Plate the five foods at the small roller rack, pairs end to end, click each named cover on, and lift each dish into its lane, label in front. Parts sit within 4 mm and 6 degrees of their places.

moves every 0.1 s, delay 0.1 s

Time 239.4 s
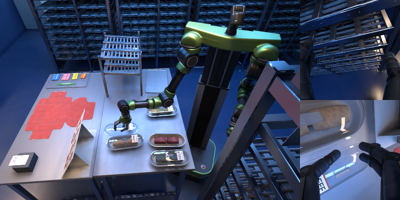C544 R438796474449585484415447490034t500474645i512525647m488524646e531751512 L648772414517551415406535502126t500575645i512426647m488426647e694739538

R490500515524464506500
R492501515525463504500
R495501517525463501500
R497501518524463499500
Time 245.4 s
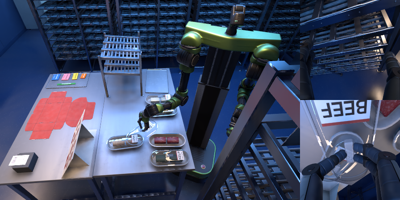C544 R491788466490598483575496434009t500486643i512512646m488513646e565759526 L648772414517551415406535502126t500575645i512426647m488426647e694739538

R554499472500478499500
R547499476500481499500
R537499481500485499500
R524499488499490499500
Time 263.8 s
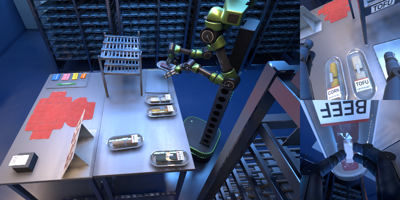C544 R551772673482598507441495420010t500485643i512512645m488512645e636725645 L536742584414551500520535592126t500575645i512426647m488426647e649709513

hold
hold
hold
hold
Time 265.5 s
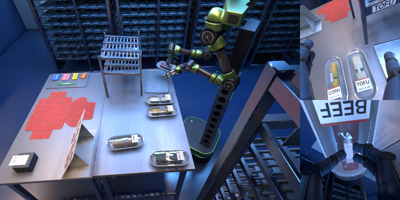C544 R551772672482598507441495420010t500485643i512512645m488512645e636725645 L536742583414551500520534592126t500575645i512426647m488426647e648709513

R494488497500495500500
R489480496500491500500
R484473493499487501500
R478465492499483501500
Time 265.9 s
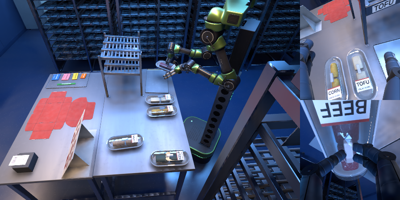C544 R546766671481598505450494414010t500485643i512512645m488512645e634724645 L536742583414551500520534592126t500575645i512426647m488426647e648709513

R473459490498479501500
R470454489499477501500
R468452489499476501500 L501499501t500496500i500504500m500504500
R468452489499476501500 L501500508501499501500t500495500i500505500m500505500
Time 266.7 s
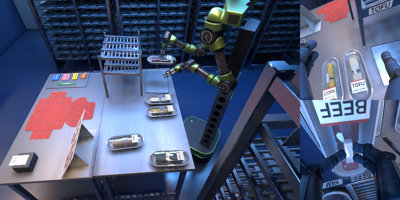C544 R524738664482598491499490400010t500485643i512511645m488512645e615716645 L536743593413549499516531594118t500568646i512433647m488433647e636713509

R449470491499486499500 L502500564507494505500t500497501i500502501m500502501
R447480493500491498500 L502500568508493505500t500494501i500505501m500505501
R445488494500495497500 L503500569508493505500t500501499i500498499m500498499
R447493495500498497500 L503500568508494505500t500499500i500501500m500501500
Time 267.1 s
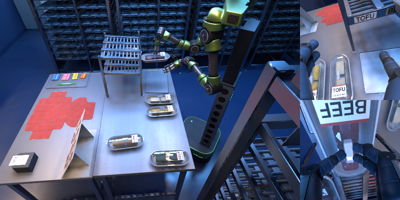C544 R505733661486598489509490401010t500485643i512511645m488512645e599704645 L535743615410544496507524597113t500565646i512435647m488435647e615722517

R449495496500500498500t500527487i500474485 L503499568508494505500t500503499i500498499m500498499
R455497497500501499500 L503500568508494505500
R462499497 L502500568508494505500
R471500498 L500500568508494504500
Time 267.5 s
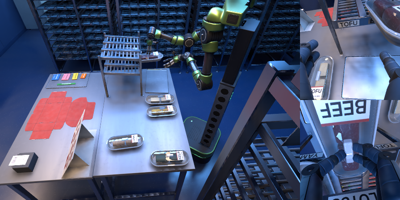C544 R492733660489599489508490401010t500485644i512511645m488512645e586689645 L535743634408539493500517599116t500567646i512434647m488434647e606728537

R479500498500500500500 L498500567507495504500
R488500499 L494499563506496503500
L489499557504497502500
L488499545
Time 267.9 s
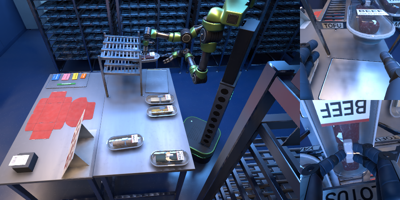C544 R486734660489599488509489401010t500485644i512511645m488512645e580681645 L533744657407536490493510599116t500567646i512434647m488434647e602728558

L489499532
L493499518
hold
hold
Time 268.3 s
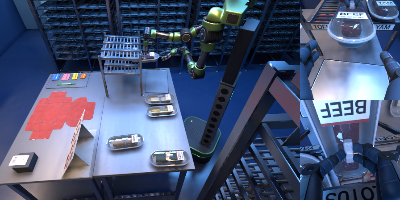C544 R486734660489599489509489401010t500485644i512511645m488512645e580681645 L530743664407536490493510599116t500567646i512434647m488434647e600727567

hold
hold
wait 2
R502496500
L503498499
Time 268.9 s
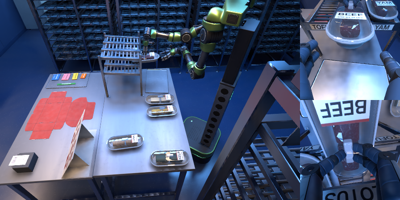C544 R486734660489599489508489401010t500485644i512511645m488512645e580681645 L530743664407536490493509599116t500567646i512434647m488434647e600727567

R503495500
hold
hold
R502497500
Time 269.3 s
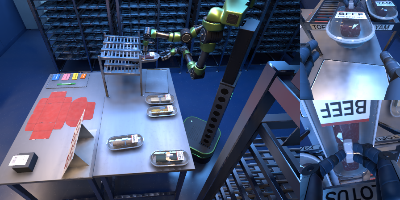C544 R486733660489599489508489401010t500485644i512511645m488512645e580681645 L530743664407536490493509599116t500567646i512434647m488434647e600727567

hold
hold
R501498499503501501500 L494500499501500501500
R501499499505501501500 L487500498
L476500497
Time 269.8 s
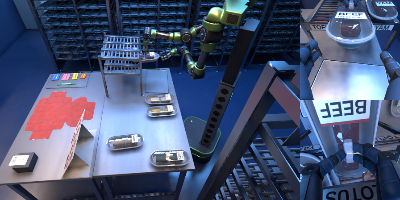C544 R486734660488599491508492401010t500485644i512511645m488512645e580681644 L528743664407536490493509599116t500567646i512434647m488434647e600727567

L469499497
L465500496
L466501497
L471501498
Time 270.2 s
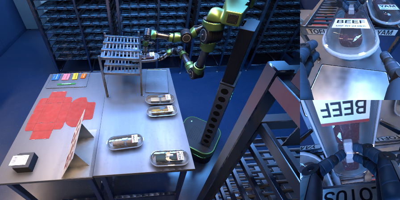C544 R485734660488599493508494400010t500485644i512511645m488512645e580681644 L516744663407536490493509599116t500567646i512434647m488434647e597726568

L477500498
L487499498
L494499498
hold
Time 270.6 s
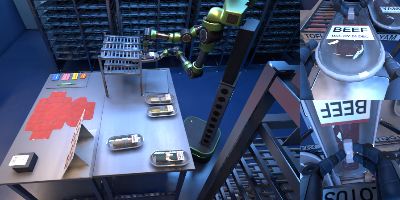C544 R485734660488599493508494400010t500485644i512511645m488512645e581681644 L511744662407536490493509599116t500567646i512434647m488434647e596726569

hold
hold
R502498500t500525487i500475486m500481491 L501498501
R502500500t500517493i500483492m500487495 L501497501499500500500t500496501i500503501m500503501
Rt500506498i500494498m500495499 L501496501
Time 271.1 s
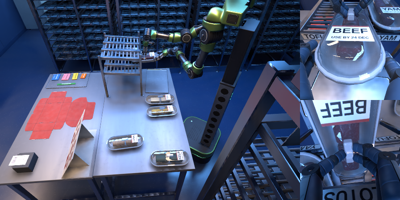C544 R485734660488599493508494400010t500485644i512512645m488512645e580681644 L511744662407536490493509599116t500567646i512434647m488434647e595726569

R503498500t500499500i500501500m500501500
R503496500t500498500i500502500m500502500
R503496500t500497499i500503499m500503499
R502495500t500497499m500503499
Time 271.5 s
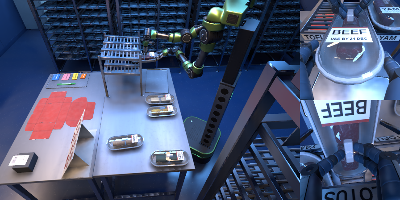C544 R486734660488599493508494400015t500482644i512515646m488515646e581681644 L511743662407536490493510599113t500565646i512436648m488435647e595726570

R502493500t500498500 L500499500
R504487501i500503500m500503500 L495499499m500503500
R506480505t500499501i500504501m500504501 L488499499500500501500
R508480522t500499501i500504501 L479500498500500502500
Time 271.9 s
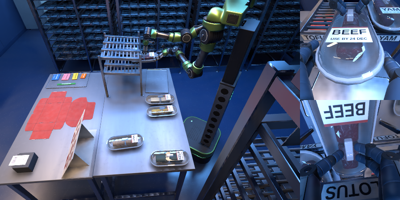C544 R486729661488599493508494400021t500480644i512518645m488518646e581682644 L508744662407535490493510599113t500565646i512436648m488435647e595726570

R508484541499500500500t500498501i500503501m500503501 L471501497500500503500
R507490558498500500500i500502501 L463502497500500504500
R506494568 L458503497500500504500
R506496570498500500500 L455502497500500504500
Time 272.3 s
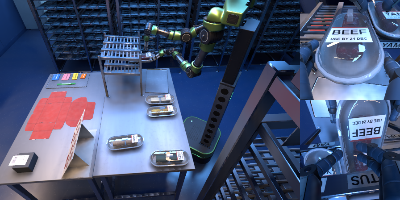C544 R488726676488599491508492401025t500478645i512520646m488520646e581681652 L498745662406532490493509599113t500565646i512436648m488435647e591725572

R506497566498500500500i500501500 L455501496500501504500
R506497554 L458500495
R505497539 L461499495500500502500
R504498522 L465499496500500502500
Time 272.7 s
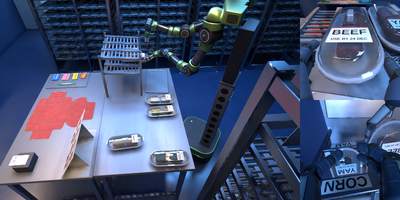C544 R489726695488599489508490401025t500478645i512521646m488520646e581678662 L483745661405529490493509599113t500565646i512436648m488435647e586723576

R503498510 L468498496
L471498496
L473498497500500501500
L476498497
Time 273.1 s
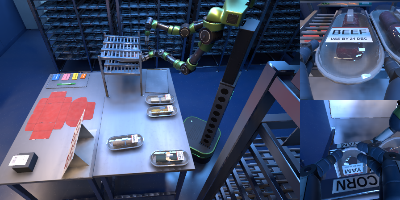C544 R489726698488599490508490401025t500478645i512521646m488520646e581677664 L473745660404527490492510599113t500565646i512436648m488435647e580721579

L481498498
L489498498
hold
hold
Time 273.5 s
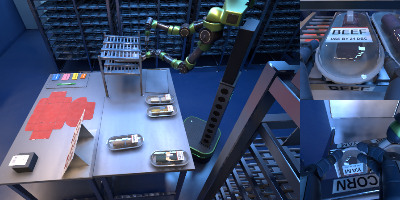C544 R489726698488599490508490401025t500478645i512521646m488520646e581677664 L468745659404527490492510599113t500565646i512436648m488435647e578719580

L501498499
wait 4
L501498500
L501497500
hold
hold
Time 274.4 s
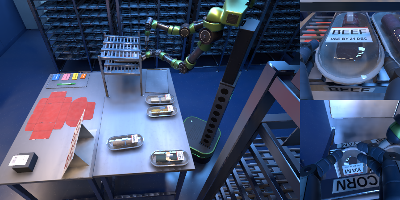C544 R489726698488599490508490401025t500478645i512521646m488520646e581677664 L467745659404527490492510599113t500565646i512436648m488435647e577719581

hold
L502501499500500501500
L503504499
L503506499500500502500
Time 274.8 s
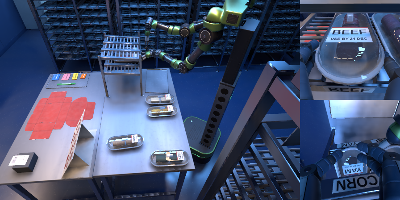C544 R489726698488599490508490401025t500478645i512521646m488520646e581677664 L468746659404526490492510599113t500565646i512436648m488435647e577719581

L503506499500500503500
L502505499500500503500
L502505499500500503500
L501504499500500503500
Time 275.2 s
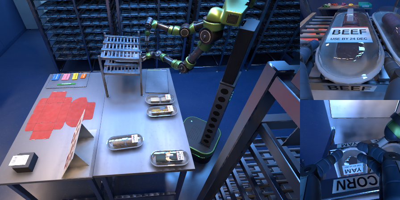C544 R489726698488599490508490401025t500478645i512521646m488520646e581677664 L468748659403523490492510599113t500565646i512436648m488435647e578719581

L502504499i500501500m500503501
Lt500499500m500501500
L503501500501500501500t500501500i500499500m500499500
L508500500m500499500
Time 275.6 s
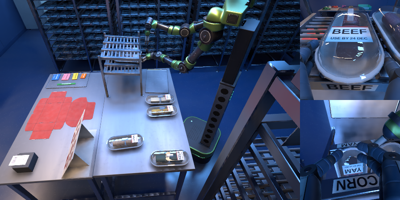C544 R489726698488599490508490401025t500478645i512521646m488520646e581677664 L468749659403521490491510599114t500566646i512435647m488435647e577719581

L516499500
L528499501t500499500i500501500
L537498501t500500499
L542497502t500501500i500500499
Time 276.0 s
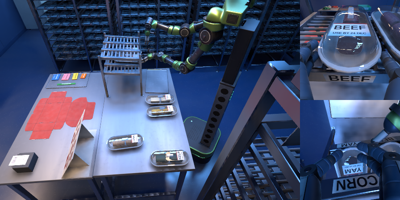C544 R489726698488599490508490401025t500478645i512521646m488520646e581677664 L477749660403521490492509599114t500566646i512436647m488434647e581721579

L543498502
L537498502t500501500i500498499
L528498502
L517499501i500499500
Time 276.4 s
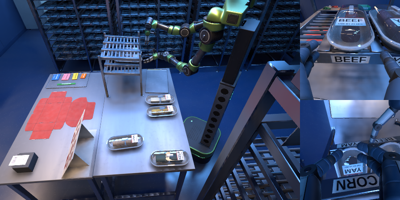C544 R490726698488599490508490401025t500478645i512521646m488520646e581677664 L487749661403521490492509599116t500567646i512434646m488434647e587723575

L509499500
hold
hold
hold
R506505495500501500500t500496500i500504500m500505500 L506498491499501499500
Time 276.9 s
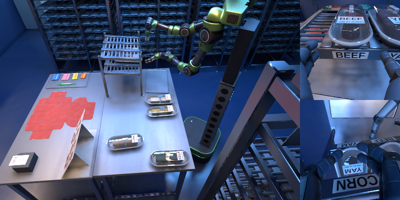C544 R489726698488599490508490401025t500478645i512521646m488520646e581677664 L489749661403521490491509599116t500567646i512434647m488434647e588724574

R510512489 L512497481498502498500
R516523480500503501500m500504500 L521496466496503496500
R521531473500504501500 L528494453495504495500
R526539467500505502500 L534494444494504494500
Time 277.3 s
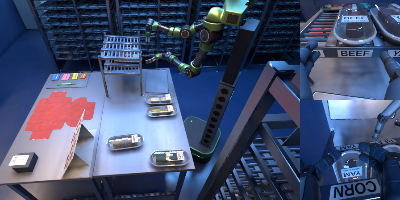C544 R492730694488599490506490401033t500475645i512525646m488525646e585685661 L493748654403524491494512599116t500567646i512434647m488434647e594727565

R529543464500505502500 L537493439494505493500
R530546462499505502500 L538493438494505493500
R531547463499505501500 L539493438493505493500
R530547463499506501500 L538493438493504493500
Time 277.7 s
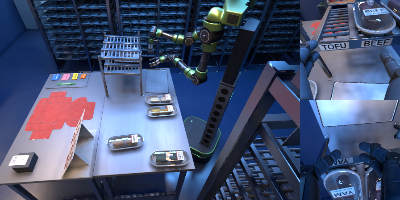C544 R501744683485598490500490400034t500474645i512525647m488525646e595700654 L505746635405531495501519598116t500567646i512434647m488434647e606728545

R530547463500506501500 L538493438493504492500
R530547463500506501500 L538493437493504492500
R530547463500505501500 L539493437493505493500
R530547463500505502500 L539493437494505493500
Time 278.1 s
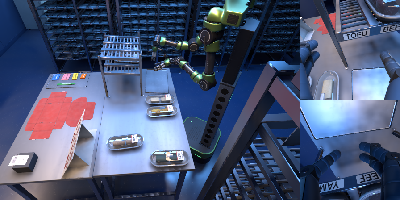C544 R510760671483598491494490401034t500474645i512525647m488525646e606710648 L517745614408539498508526596116t500567646i512434647m488434647e619725527

R531547463499505502500 L539493438494505493500
R531547463499506502500 L537493440494504493500
R530547463499506502500 L535494444494504493500
R528545465500505501500 L529495454495503494500
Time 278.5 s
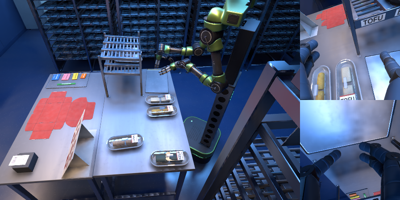C544 R519776658481598492488489401034t500474645i512525647m488525646e616716643 L529743594411546500516531594116t500567646i512434647m488434647e637715514

R526542468500505501500 L522496466496502496500
R522533474500504501500 L513497481
R517525481 L507498491
R510514489
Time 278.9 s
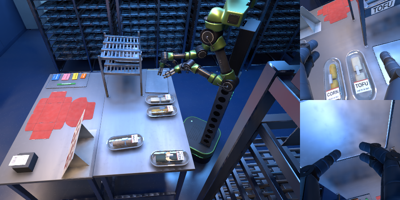C544 R528789648479597493482490402034t500474645i512525647m488525646e621719639 L536742583414550500520534592116t500567646i512434647m488434647e648709513

hold
hold
hold
hold
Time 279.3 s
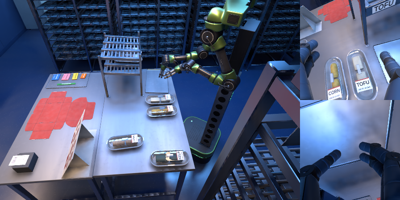C544 R529791646479597493482489402034t500474645i512525647m488525646e622720639 L536742583414550500520534592116t500567646i512434647m488434647e648709513

hold
hold
R501500500 L501500500
hold
hold
L501500500
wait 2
B499501501
B494506509
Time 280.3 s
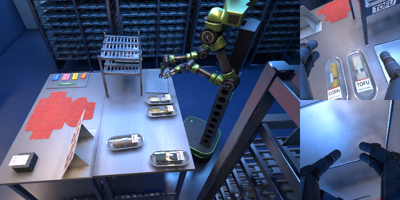C544 R529792646479597493482489402034t500474645i512525647m488525646e622720639 L536742583414550500520535592116t500567646i512434647m488434647e648709513

B484516524
B473527540
B465534551
B461538557
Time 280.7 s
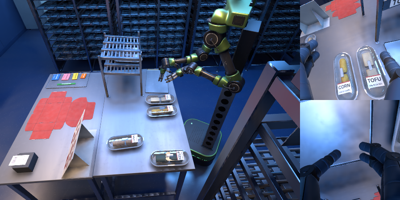C544 R526792614480597490495489401034t500474645i512525647m488525646e621720622 L541742552414550489508535593116t500567646i512434647m488434647e660709499

B462537556
B467532548
B476523536
B487512520
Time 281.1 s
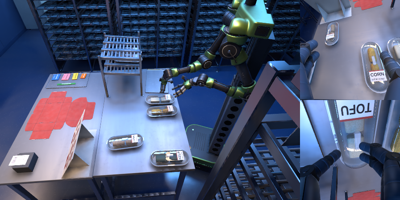C544 R529791578481597489508490401034t500474645i512525647m488525646e620720598 L552742518416550478496534594116t500567646i512434647m488434647e676709482

hold
L498501507499500499500
L498501503
hold
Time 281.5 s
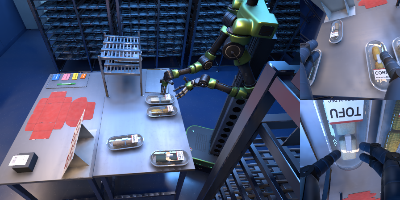C544 R528792580481597487508489401034t500474645i512525647m488525646e621720597 L551742521417551478496535594116t500567646i512434647m488434647e678709481

hold
L504499496
hold
hold
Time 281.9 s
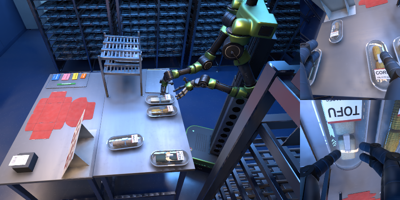C544 R528791578481597488508490401034t500474645i512525647m488525646e620720596 L552742519417551478496534594116t500567646i512434647m488434647e678709482

hold
R497505503
R494512502500501500500
R493520501
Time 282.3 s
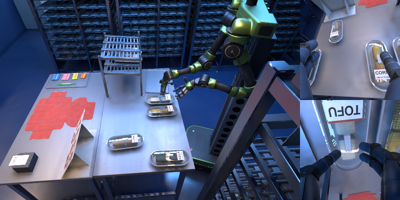C544 R527793579481597488508489401034t500474645i512525647m488525646e619719596 L551742520417551478496535594116t500567646i512434647m488434647e678709482

R494527501
R497526501
R499522501
R500513501
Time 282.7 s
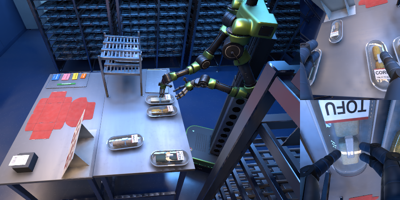C544 R525801580481598488507489401034t500474645i512525647m488525646e614716595 L551742519417551478496535594116t500567646i512434647m488434647e678709482

hold
R502502500499500500500
Rt500502501i500496500m500496500
R502502500499500500500t500503501i500495500m500495500
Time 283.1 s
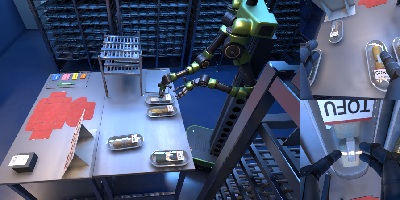C544 R525802580481597488507489401031t500475645i512524647m488524646e614716595 L552742520417551478496535594116t500567646i512434647m488434647e678709482

hold
Rt500504500i500495500m500495500
Rt500505500i500495500m500495500
Rt500505500i500495500m500495500
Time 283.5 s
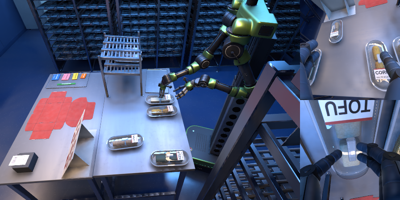C544 R525802580481597488507489401026t500477646i512519647m488519647e614716595 L552742520417551478496535594116t500567646i512434647m488434647e678709482

Rt500505500i500501500m500501500
Rt500505500i500501500m500501500
Rt500505500
R502502499t500505500
Rt500506500
